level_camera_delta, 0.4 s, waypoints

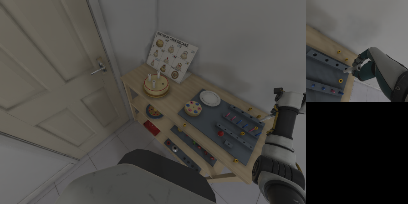R 659 532 317, 1 100 1, 77 -1 64, 10, tips 15 31 124, 23 53 125, 6 59 126, -10 40 63, -21 39 57. Base. Camera 695, 0 80 59, 100 0 0

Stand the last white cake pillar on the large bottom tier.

R427471484500485501490t500511498i499496499m500493497r500500496l501501496 B500500500
